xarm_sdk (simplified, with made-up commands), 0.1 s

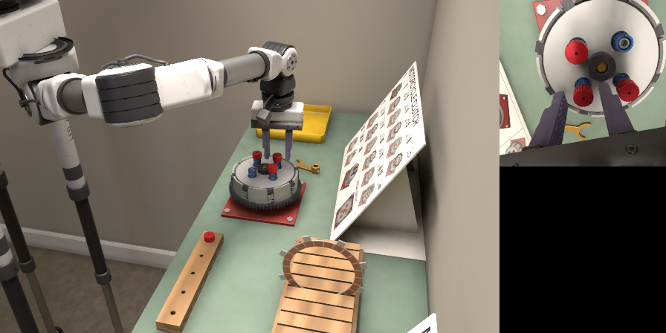R 698 131 120, 0 0 -100, -100 -9 0, 36. Base. Camera 895 -813 685, -23 82 -53, 97 25 -3
arm.set_servo_cartesian([698.0, 131.4, 120.0, 179.8, -0.1, -84.6])
arm.set_gripper_position(281)
base.move(0.0, 0.0, 0.0)

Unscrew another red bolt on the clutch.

arm.set_servo_cartesian([697.3, 132.3, 115.6, 179.8, -0.2, -84.5])
arm.set_gripper_position(3)
